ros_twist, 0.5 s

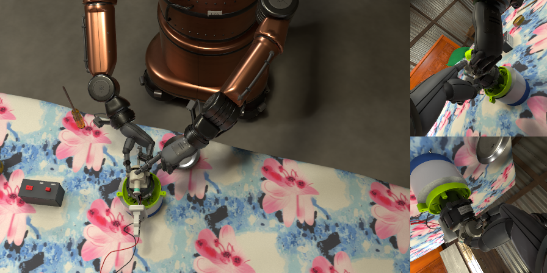R 761 -3 173, 95 20 -24, -29 86 -43, 20, tips 12 16 104, 13 60 105, 5 37 57, -8 34 50. L 730 61 154, 22 -16 -96, -71 65 -27, 7, tips 19 -60 89, 23 -125 76, 4 -34 54, -8 -32 49. Camera 1172 264 1273, -44 -11 -89, -25 97 1

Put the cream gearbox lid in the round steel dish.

right_twist: {linear: {x: -0.006, y: -0.003, z: 0.002}, angular: {x: 0.00, y: 0.00, z: 0.00}}
right_gripper: {position: 0.001}
right_thumb: {thumb_x: 0.000, thumb_y: 0.000, thumb_z: 0.000}
right_index: {index_x: 0.000, index_y: 0.000, index_z: 0.000}
right_middle: {middle_x: -0.001, middle_y: 0.002, middle_z: -0.007}
right_ring: {ring_x: 0.000, ring_y: 0.002, ring_z: -0.005}
left_twist: {linear: {x: 0.001, y: 0.000, z: -0.004}, angular: {x: 0.00, y: 0.00, z: 0.00}}
left_gripper: {position: 0.005}
left_thumb: {thumb_x: 0.000, thumb_y: 0.000, thumb_z: 0.000}
left_index: {index_x: 0.000, index_y: 0.012, index_z: 0.015}
left_middle: {middle_x: 0.000, middle_y: 0.000, middle_z: 0.000}
left_ring: {ring_x: 0.000, ring_y: 0.000, ring_z: 0.000}
